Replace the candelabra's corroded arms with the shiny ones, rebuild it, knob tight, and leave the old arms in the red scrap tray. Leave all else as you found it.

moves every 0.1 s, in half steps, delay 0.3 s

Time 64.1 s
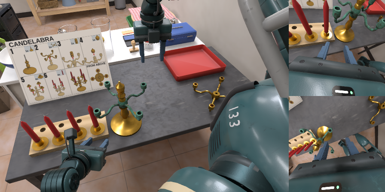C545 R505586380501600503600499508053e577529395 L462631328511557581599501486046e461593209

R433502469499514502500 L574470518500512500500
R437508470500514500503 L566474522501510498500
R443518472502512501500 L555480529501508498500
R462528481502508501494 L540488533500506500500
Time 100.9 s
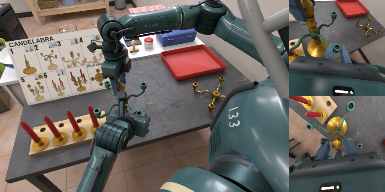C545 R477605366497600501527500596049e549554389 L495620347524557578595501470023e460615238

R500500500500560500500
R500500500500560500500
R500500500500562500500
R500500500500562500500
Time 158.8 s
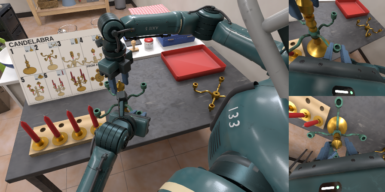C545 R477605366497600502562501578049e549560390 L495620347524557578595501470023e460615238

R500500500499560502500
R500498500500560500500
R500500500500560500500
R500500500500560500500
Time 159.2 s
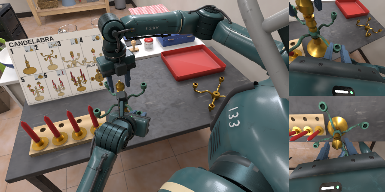C545 R478605366497600503591501542049e549559390 L495620347524557578595501470023e460615238

R500500500500560500500
R500500500500560500500
R500500500499562502500
R500500500499562502500
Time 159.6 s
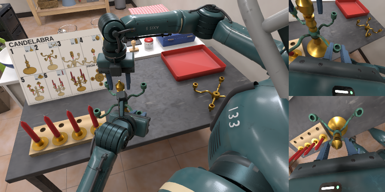C545 R478605366498600503600502497049e549559390 L495620347524557578595501470023e460615238

R500500500500560500500
R500500500500560500500
R500500500500560500500
R500500500500560500500
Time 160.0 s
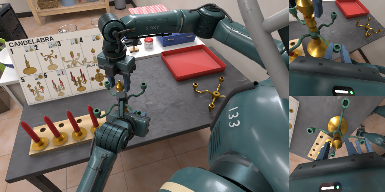C545 R478605366500600503588502452049e549558390 L495620347524557578595501470023e460615238

R500500500499560502500
R502500501499562502500
R502500501500562500500
R500500500500560500500
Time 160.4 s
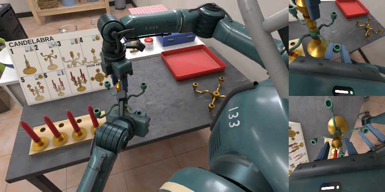C545 R478605365501600503557502418049e549558389 L495620347524557578595501470023e460615238

R500500500500560500500
R500500500500560500500
R500500500500548500500
R500500500500524500500
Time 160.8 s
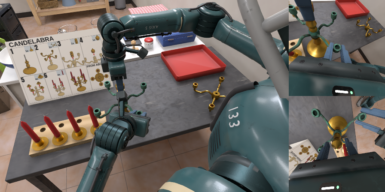C545 R478605365502600502514502401049e549557389 L495620347524557578595501470023e460615238

hold
hold
hold
hold
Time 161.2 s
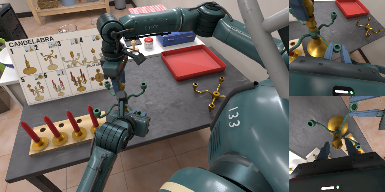C545 R478605364502600501480502402049e548556389 L495620347524557578595501470023e460615238

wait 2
R501500498500500500495
hold
R500500500
R499500502500500500495
hold
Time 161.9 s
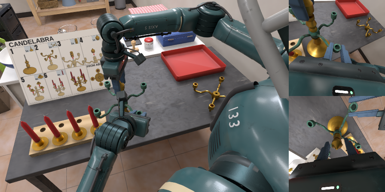C545 R478605364502600501480502402044e548556389 L495620347524557578595501470023e460615238

R500500500500500500495
hold
R500500500500500500495
hold
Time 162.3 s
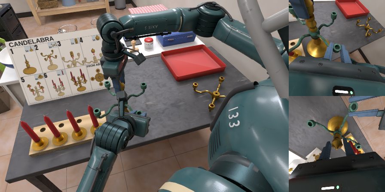C545 R478605364502600501480502402039e548556389 L495620347524557578595501470023e460615238

hold
hold
R500500500500500500495
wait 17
R500500500500486500500
R500500500500454500500
R500500500500430500500
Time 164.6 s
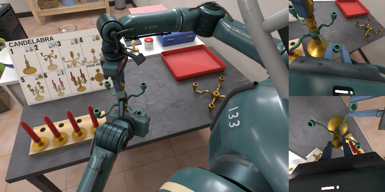C545 R478605364502600501480502402032e548556389 L495620347524557578595501470023e460615238

R500500500500424500500
R500500500500422500500
R500500500501422498500
R500500500501422498500
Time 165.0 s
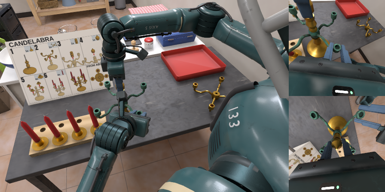C545 R478605365502600502518502402032e549557389 L495620347524557578595501470023e460615238

R498500499500422500500
R500500500500422500500
R500500500501422498500
R500500500501422498500
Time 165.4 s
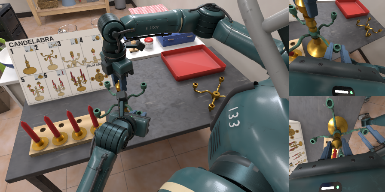C545 R479605365501600503570502429032e549558389 L495620347524557578595501470023e460615238

R500500500500422500500
R500500500500422500500
R500500500501420498500
R500500500501422498500
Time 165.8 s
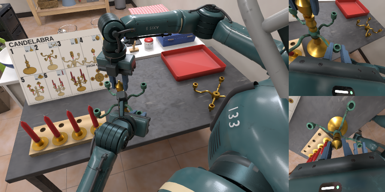C545 R478605366499600504598502480032e549559390 L495620347524557578595501470023e460615238

R500500500500422500500
R500500500500422500500
R500500500501422498500
R500500500501422498500
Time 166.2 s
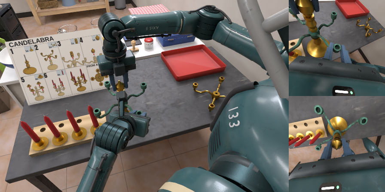C545 R478604366498600503595501532032e549560390 L495620347524557578595501470023e460615238

R500500500500422500500
R500500500500422500500
R500500500501436498500
R501500498501468498500
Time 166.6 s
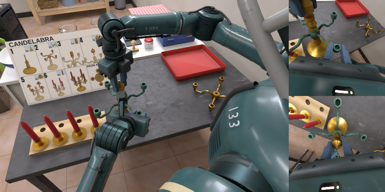C545 R477604366497600501554501584032e549560390 L495620347524557578595501470023e460615238

R501500498500492500500
hold
R500500500
hold
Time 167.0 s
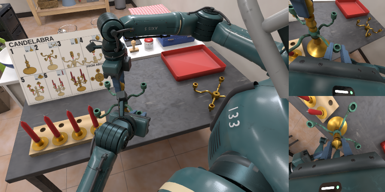C545 R477604366497600500520500598032e548561389 L495620347524557578595501470023e460615238

hold
R500498500
hold
R500496500
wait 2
R500498500
R500496500
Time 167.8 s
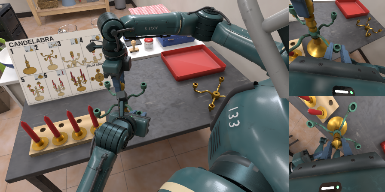C545 R477604366497600500520501598032e548561389 L495620347524557578595501470023e460615238

hold
hold
R500498500
hold
R500498500
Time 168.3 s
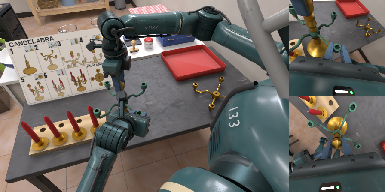C545 R477604366497600500520501598032e548560389 L495620347524557578595501470023e460615238

R500498500
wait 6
R500502500
hold
R500502500
R500502500
R500504500
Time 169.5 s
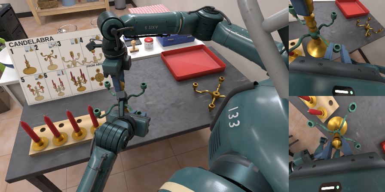C545 R477604366497600500520501598032e548560389 L495620347524557578595501470023e460615238

hold
hold
hold
R500500500500500500517
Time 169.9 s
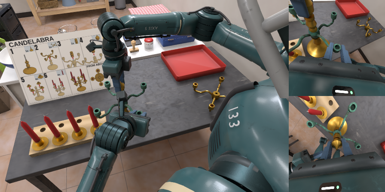C545 R477604366497600500520501598032e548561389 L495620347524557578595501470023e460615238

hold
hold
hold
hold
hold
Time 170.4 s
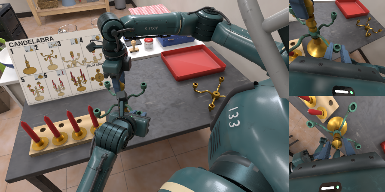C545 R477604366497600500520501598046e548561389 L495620347524557578595501470023e460615238

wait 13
R500500500503500500500
hold
R500500500
hold
hold
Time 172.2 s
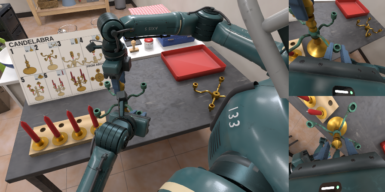C545 R477604366497600501520499598049e548561389 L495620347524557578595501470023e460615238

R500500500500514500500
R500500500500538500500
R500500500500556500500
R500500500500560500500
R500500500500560500500
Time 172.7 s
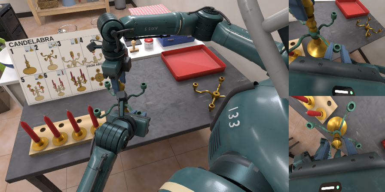C545 R477604366497600502524499597049e548560389 L495620347524557578595501470023e460615238

R500500500500560500500
R502500501500562500500
R502500501502562501500
R500500500500560503500
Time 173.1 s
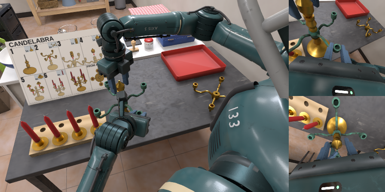C545 R478605366498600503568499574049e548560389 L495620347524557578595501470023e460615238

R500500500499560502500
R500500500498560499500
R499500502500560500500
R500500500500560500500
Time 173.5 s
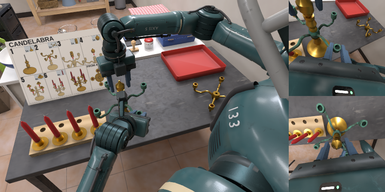C545 R478605366499600504594500535049e548560389 L495620347524557578595501470023e460615238

R500500500499560502500
R498500499499562502500
R500500500500562500500
R500500500500560500500
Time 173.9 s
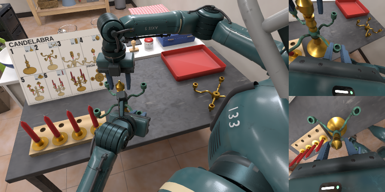C545 R479605366500600504600500496049e548559389 L495620347524557578595501470023e460615238

R500500500500560500500
R500500500500560500500
R500500500500560500500
R500500500499560502500
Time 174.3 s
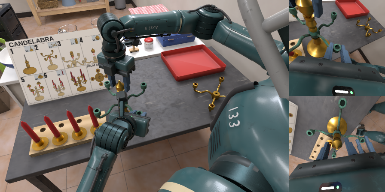C545 R479604366501600503584500446049e548559389 L495620347524557578595501470023e460615238

R498500499499560502500
R500500500500560500500
R500500500500560500500
R500500500500562500500
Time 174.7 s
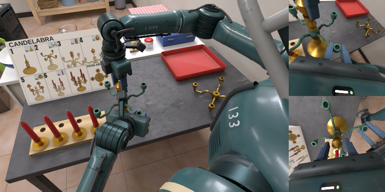C545 R479604365502600501551500414049e549558389 L495620347524557578595501470023e460615238

R500500500500562500500
R500500497500560500500
R500500500500546500500
R500500500500522500500
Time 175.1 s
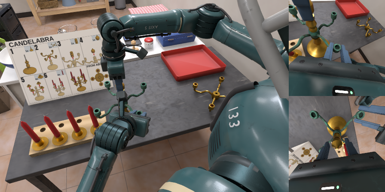C545 R478605365502600500513500401049e548558389 L495620347524557578595501470023e460615238

hold
R500500500
hold
R502500501
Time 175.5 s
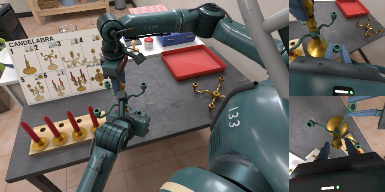C545 R478605364502600500479500402049e548558389 L495620347524557578595501470023e460615238

hold
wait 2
R500500500500500500495
hold
R500500500500500500495
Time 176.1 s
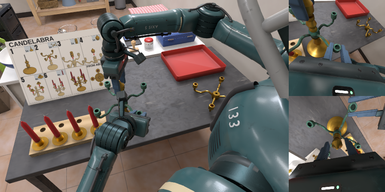C545 R478605364502600500480500402049e549558389 L495620347524557578595501470023e460615238

hold
R500500500500500500495
hold
R500500500500500500495
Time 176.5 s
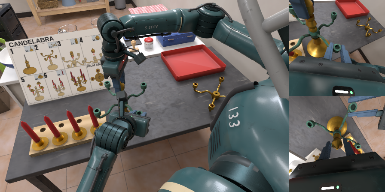C545 R478605364502600500480500402039e549558389 L495620347524557578595501470023e460615238

hold
R500500500500500500495
hold
hold
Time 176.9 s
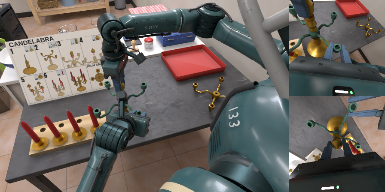C545 R478605364502600500480500402032e549558389 L495620347524557578595501470023e460615238

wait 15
R500500500500482500500
R499500502500450500500
R499500502500430500500
R500500500500424500500
R500500500500422500500
R500500500500420500500
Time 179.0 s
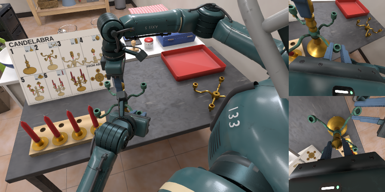C545 R478605365502600500505500400032e549558389 L495620347524557578595501470023e460615238

R500500500501422498500
R500500500501422498500
R500500500500422500500
R500500500500422500500
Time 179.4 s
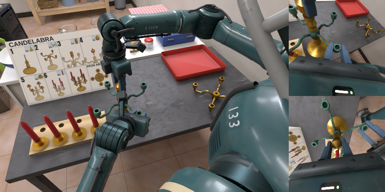C545 R479605365502600501554500416032e549559389 L495620347524557578595501470023e460615238

R500500500500422500500
R498500499500422500500
R500500500501422498500
R500500500503422500500
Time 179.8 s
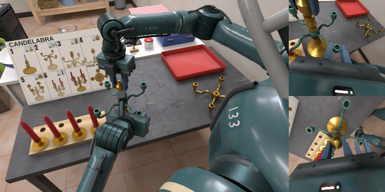C545 R479605366501600503595500468032e548559389 L495620347524557578595501470023e460615238

R500500500500422500500
R500500500500422500500
R500498500501422498500
R500498500501422498500
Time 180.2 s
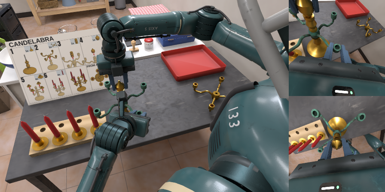C545 R478604366499600504596500526032e548560389 L495620347524557578595501470023e460615238

R500500500500422500500
R500500500500422500500
R500498500501422498500
R498498499501438498500
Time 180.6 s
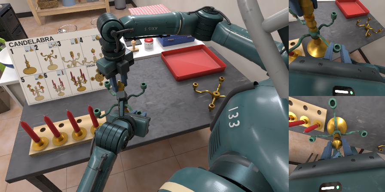C545 R477604366498600503565499576032e548560389 L495620347524557578595501470023e460615238

R500500500500470500500
R500500500
hold
hold
